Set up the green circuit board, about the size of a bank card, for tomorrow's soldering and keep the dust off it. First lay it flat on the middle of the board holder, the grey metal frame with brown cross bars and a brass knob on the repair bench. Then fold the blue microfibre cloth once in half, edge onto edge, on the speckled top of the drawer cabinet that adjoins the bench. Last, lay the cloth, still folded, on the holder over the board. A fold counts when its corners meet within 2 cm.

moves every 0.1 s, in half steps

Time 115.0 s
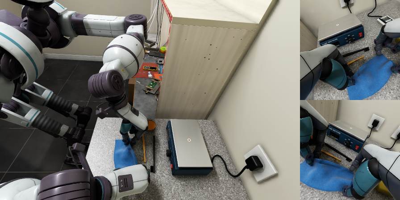C545 R492629284499597523598497519031t522521653i522591654m509555583e369631253 L487628317481595476402479493000t522455654i526436655m509444578e484562443

R504504502t499498500i499504501m500500505 Lt500493497i499505498m500501504
R506504501t499493500i499510501m500500507 L502500500t500504499i498488501m500502509
R508504501t500490500i500513500m500500507 L504500500t500509499i498487499m500500508
R508504501t499490500m500500505 L506500499t500510499i498480499m500501509
R506504501t499491500 L506500499t500507500i499487498m500500507
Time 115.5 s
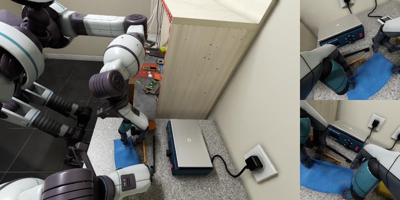C545 R494629285499597523598497519045t522514653i521605655m509554592e370630252 L487628317481595476402479493010t521464653i524421654m509446590e484563443

R504504502t499492500 L506500499i499493500m500501504
L508500501m500500502
R502498500 L508498501i500501500
R502482500 L504484500i500501500
R502466500t500503500i500498500 L502472500e498476500
